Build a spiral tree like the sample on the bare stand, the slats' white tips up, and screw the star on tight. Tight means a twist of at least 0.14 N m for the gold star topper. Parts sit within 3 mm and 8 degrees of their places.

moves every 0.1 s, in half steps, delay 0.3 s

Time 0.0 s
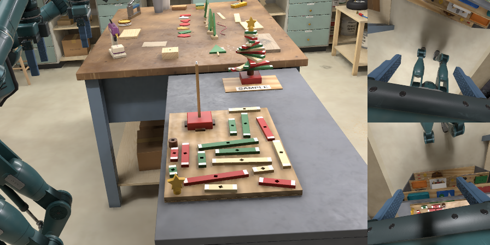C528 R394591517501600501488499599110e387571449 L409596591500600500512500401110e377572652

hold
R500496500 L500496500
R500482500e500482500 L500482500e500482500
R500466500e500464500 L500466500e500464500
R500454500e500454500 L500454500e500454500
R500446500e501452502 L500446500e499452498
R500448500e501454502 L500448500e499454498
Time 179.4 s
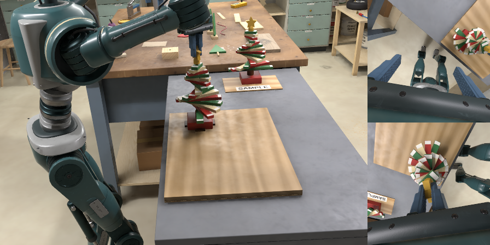C528 R504608574500600501416500446012e501554498 L468574620500600501545500411110e418551666

hold
hold
hold
hold
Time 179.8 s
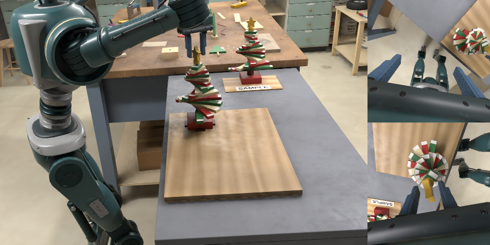C528 R504609574500600500411500455049e501553498 L468574620500600501545500411110e418551666

hold
hold
R500500500500482500500
R500500500500460500500
R500500500500432500500
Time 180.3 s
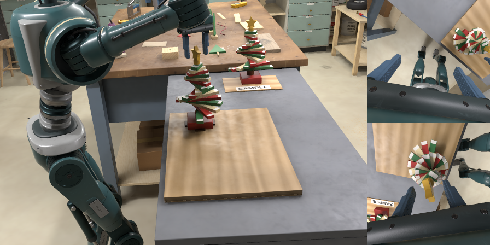C528 R504609574500600500411500455058e501553498 L468574620500600501545500411110e418551666

R499500498500408500500
R499500498500398500500
R500502500501396502500e503510503
R500500500501396502500
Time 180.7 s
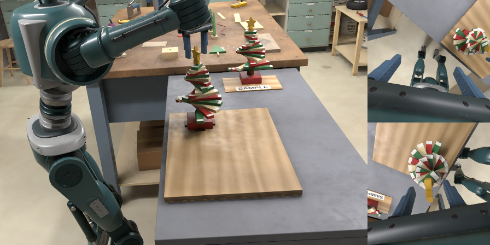C528 R504608574500600500427500431058e501554498 L468574620500600501545500411110e418551666

R500500500500396500500
R500500500500394500500
R500500500501394502500
R500500500501396502500e502508499
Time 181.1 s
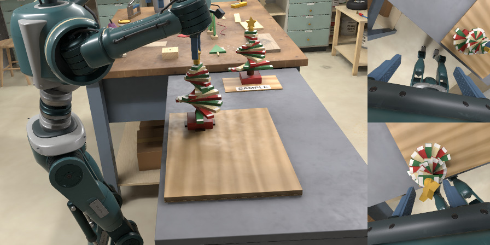C528 R504608573500600500496500400058e502557498 L468574620500600501545500411110e418551666

R502500499503396501500
R500500500502396499500
R500500500500396500500
R500500500501394502500
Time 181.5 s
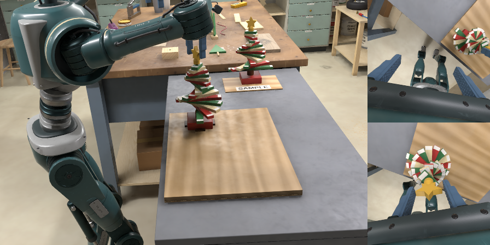C528 R504609573500600500575500434058e503561498 L469574620500600501545500411110e418551666

R501500502501398502460
R500502500500412500460e502504504
R500500500500430500460
R500500500500452500460
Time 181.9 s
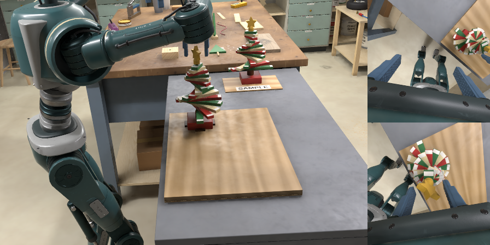C528 R504608573500600500600500496058e504563499 L468574620500600501545500411110e418551666

R500500500500476500468
R500500500500506500500
R500500500500534500500
R500500500500568500500
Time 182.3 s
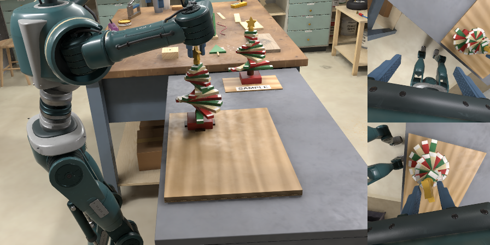C528 R504609573500600500588500547030e504564499 L468574620500600501545500411110e418551666

R500500500500596500500
R500500500500608500500
R500500500500610500500e496484495
R500500500499610498500
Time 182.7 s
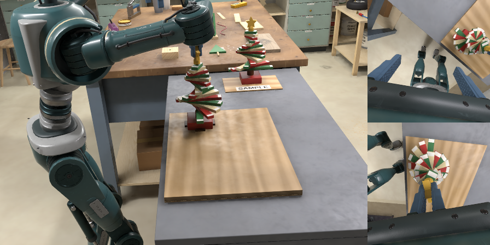C528 R504609573500600500599500516012e504563499 L468574620500600501545500411110e418551666

R500500500499610498500
R500500500499610498500
R500500500499610498500
R500500500499610498500
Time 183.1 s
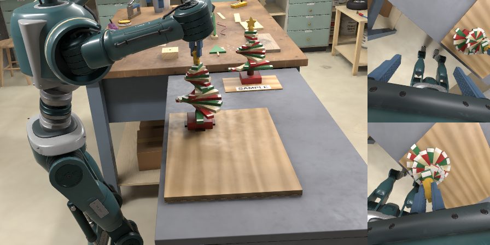C528 R504609573500600500585500447012e503561498 L468574620500600501545500411110e418551666

R502500499497610499500e494480502
R502500499497610499500
R500500500497610499500
R500500500497610499500
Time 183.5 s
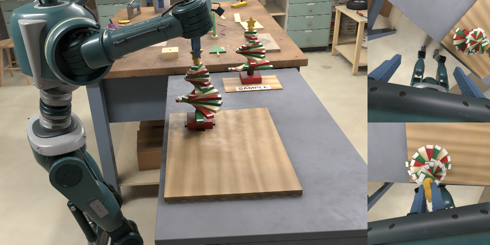C528 R504609573500600500509500400012e502558498 L468574620500600501545500411110e418551666

R500500500497606499500
R500500500497582499500
R502500499497554499540
R502500499498530501540
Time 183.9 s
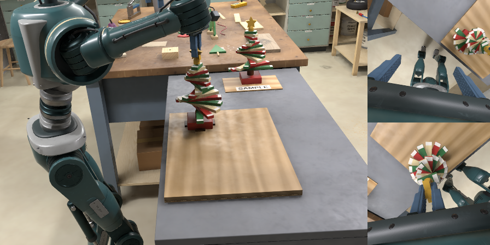C528 R504609574500600501434500425012e501555498 L468574620500600501545500411110e418551666

R500500500498514501540
R500500500498504501536
R500500500
R500500500500500500500
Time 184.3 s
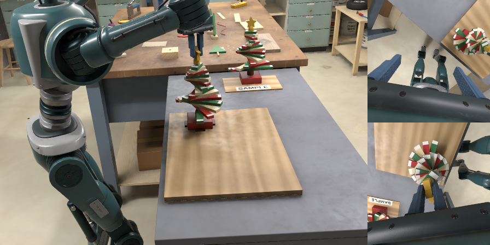C528 R504609573500600500412500452022e501554498 L468574620500600501545500411110e418551666

hold
hold
hold
R500500500500482500500
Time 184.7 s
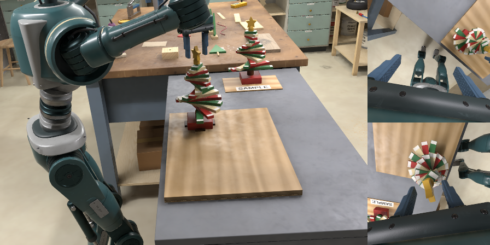C528 R504609574500600500411500454058e501554498 L468574620500600501545500411110e418551666

R500500500500460500500
R499500498500432500500e502504499
R500500500501410502500
R500500500503400501500
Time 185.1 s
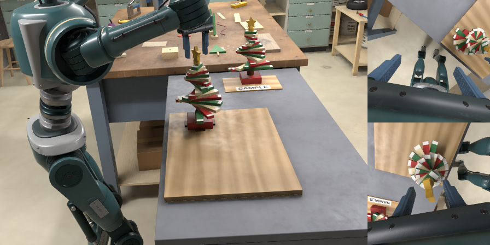C528 R504609574500600500416500446058e501554498 L468574620500600501545500411110e418551666

R500502500503396501500
R500500500500394500500
R500500500500396500500e503510501
R500500500500394500500
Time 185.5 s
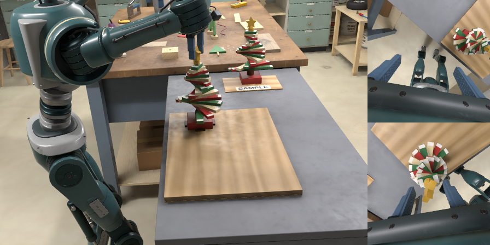C528 R504609573500600500467500406058e502556498 L468574620500600501545500411110e418551666

R500500500501396502500
R500500500501396502500
R500500500503396501500e502508499
R500500500502394499500
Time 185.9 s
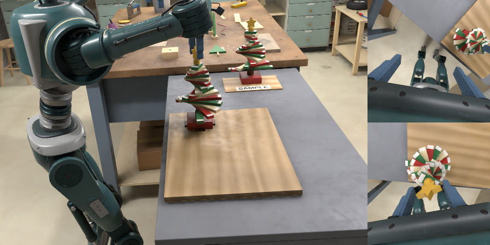C528 R504609573500600500544500410058e503559498 L468574620500600501545500411110e418551666

R500500500500396500500
R500500500500396500500
R500500500501398502460
R500500500501412502460
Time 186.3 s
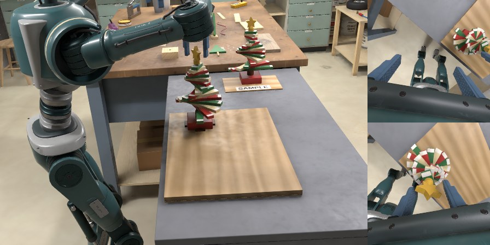C528 R504609573500600500597500476058e504562499 L468574620500600501545500411110e418551666

R500500500500430500460e501502502
R500500500500452500461
R500500500500476500500
R500500500500506500500
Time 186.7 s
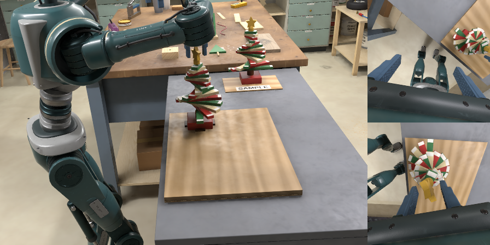C528 R504609573500600500592500540037e504564499 L468574620500600501545500411110e418551666

R500500500500534500500
R500500500500568500500
R500500500500596500500
R500500500500608500500
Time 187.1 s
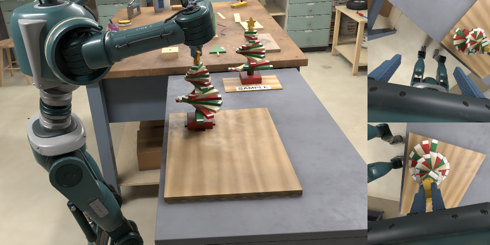C528 R504609573500600500592500540012e504564499 L468574620500600501545500411110e418551666

R500500500500610500500e496484502
R501500502499610498500
R501500502499610498500
R500500500500612500500
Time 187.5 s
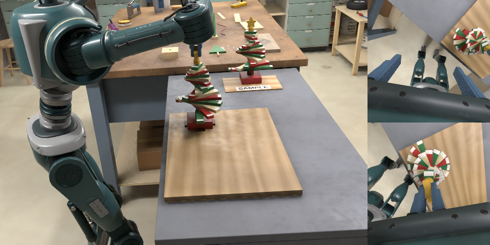C528 R504609573500600500594500466012e504562498 L468574620500600501545500411110e418551666

R502500499500610500500
R500500500497610499500e496482500
R500500500497610499500
R500500500497610499500
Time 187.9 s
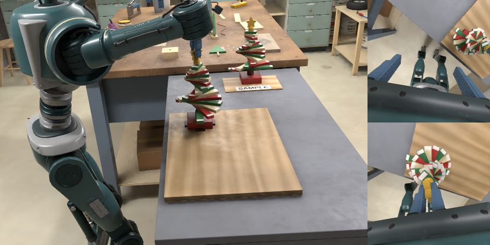C528 R504609573500600500539501408012e503560498 L468574620500600501545500411110e418551666

R502500499497610499500
R502500499497610499500
R500500500497606499500e494480500
R500500500497582499500
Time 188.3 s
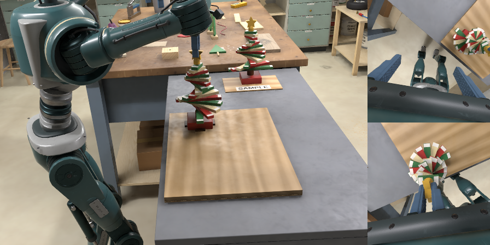C528 R504609574500600500469500405012e502557498 L468574620500600501545500411110e418551666

R500500500498554501540
R500500500498530501540
R500500500498514501540
R500500500500504500536
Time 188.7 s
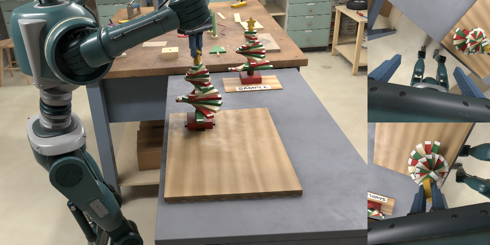C528 R504609574500600500416500446012e501554498 L468574620500600501545500411110e418551666

hold
hold
hold
hold
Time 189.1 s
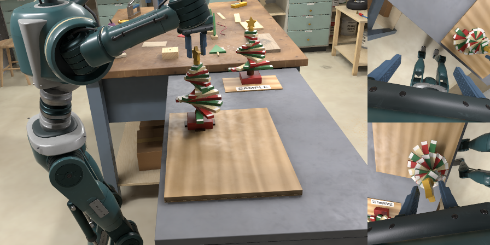C528 R504609574500600500411500455045e501553498 L468574620500600501545500411110e418551666

hold
R500500500500482500500
R500500500500460500500
R500502500500432500500
R500500500500410500500
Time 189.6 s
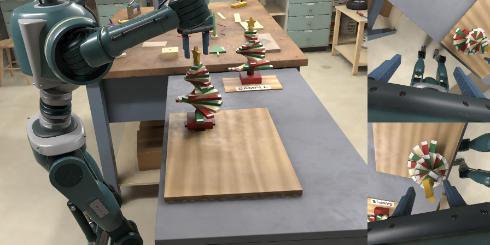C528 R504609574500600500411500454059e501553498 L468574620500600501545500411110e418551666

R500500500500398500500
R500500500501396502500e503510501
R499500498501396502500
R500500500500394500500
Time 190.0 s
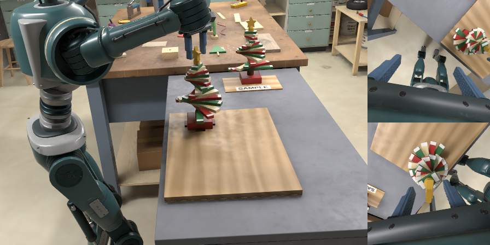C528 R504609574500600500442500419059e502556498 L468574620500600501545500411110e418551666

R500500500502394499500
R500500500501396502500
R500500500501396502500
R501500502500394500500e502506499
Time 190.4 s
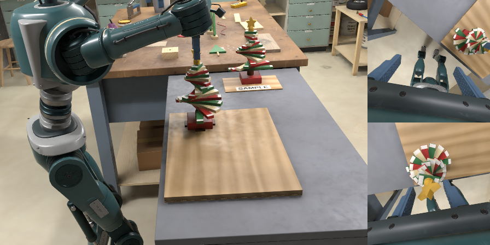C528 R504609574500600500526500403059e503559498 L468574620500600501545500411110e418551666

R500502500500394500500
R500500500501396502500
R500500500501396502500
R500500500503398501460
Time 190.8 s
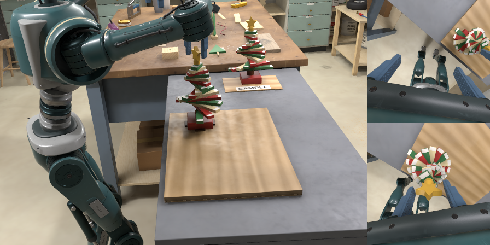C528 R504609574500600500581500441059e503561499 L468574620500600501545500411110e418551666

R500500500501412502460
R500500500500428500460e500500500
R500500500500452500461
R500500500500476500500
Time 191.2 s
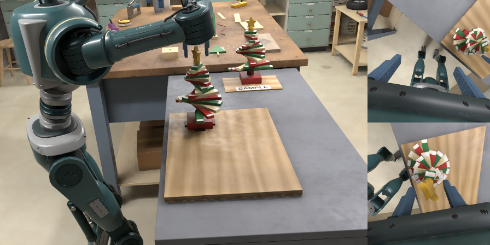C528 R504609574500600500597500523051e504565499 L468574620500600501545500411110e418551666

R500500500500506500500
R500500500500534500500
R500500500500568500500
R500500500500596500500
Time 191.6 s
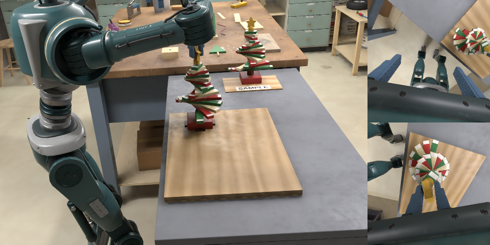C528 R504609573500600500587500550015e504564499 L468574620500600501545500411110e418551666

R500500500500608500500
R500500500500610500500
R500500500499610498500
R500500500499610498500e496482500
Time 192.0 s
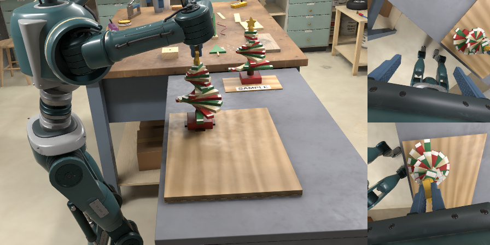C528 R504609573500600500600500496012e504563499 L468574620500600501545500411110e418551666

R500500500499610498500
R500500500500610500500
R500500500498610501500
R500500500497610499500
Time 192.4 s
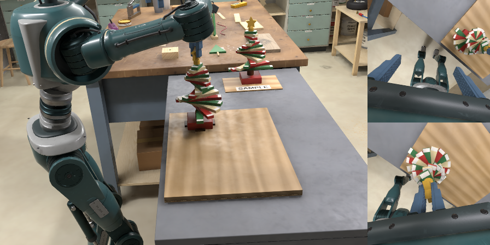C528 R504609573500600500565500424012e503560498 L468574620500600501545500411110e418551666

R500500500497612499500e494480500
R500500500497612499500
R500500500497610499500
R500500500497606499500
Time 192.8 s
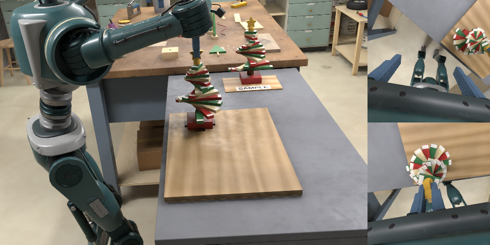C528 R504609574500600500489500401012e502557498 L468574620500600501545500411110e418551666

R502500499497582499500
R502500499498554501540
R500500500498530501540
R500500500498514501540
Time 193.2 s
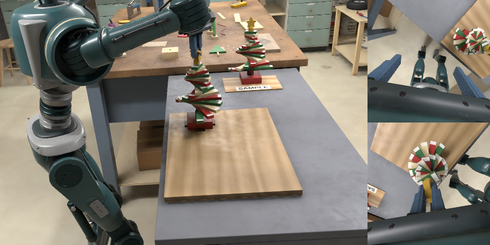C528 R504609574500600501427500432012e501555498 L468574620500600501545500411110e418551666

R500500500500504500533
hold
hold
hold
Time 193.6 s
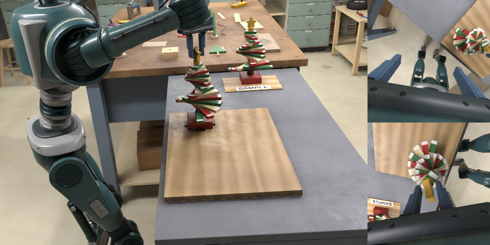C528 R504609574500600500411500454034e501554498 L468574620500600501545500411110e418551666

R500500500500482500500
R500500500500460500500
R499500498500432500500
R500500500500408500500
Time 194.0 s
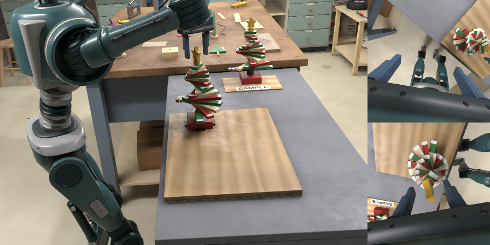C528 R504609574500600500411500454058e501554498 L468574620500600501545500411110e418551666

R500500500500398500500e503508501
R500500500501394502500
R500500500501394502500
R500500500500394500500
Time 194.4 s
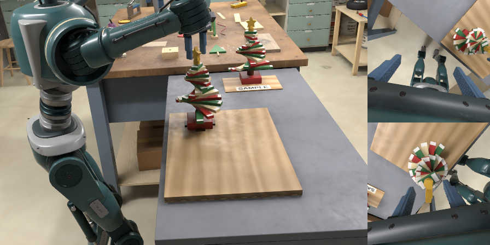C528 R504609573500600500450500413058e502556498 L468574620500600501545500411110e418551666

R500500500502396499500
R500500500503394501500e503508501
R500502500501394502500
R500500500500394500500
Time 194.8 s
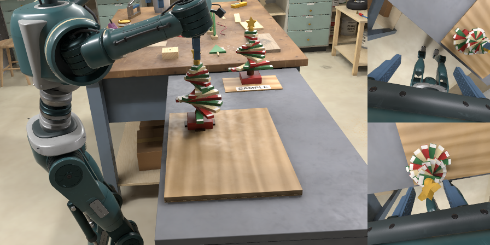C528 R504609573500600500517500401058e503559498 L468574620500600501545500411110e418551666

R500500500500394500500
R500500500501394502500
R500500500501394502500
R500500500501398502460e502508499
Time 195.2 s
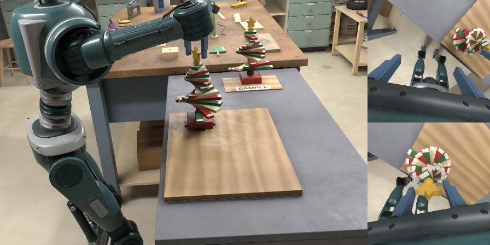C528 R504609573500600500587500451058e504562499 L468574620500600501545500411110e418551666

R500500500500412500460
R500500500500428500460
R500500500501452502461
R500500500501476502500
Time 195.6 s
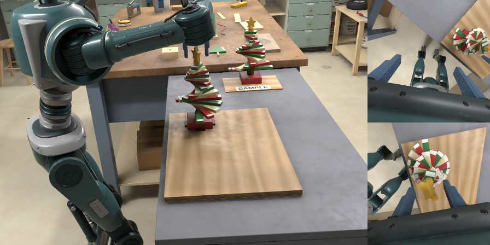C528 R504609573500600500597500525050e504564499 L468574620500600501545500411110e418551666

R500500500500506500500
R500500500499530498500
R500500500500536500500
R500500500500536500500
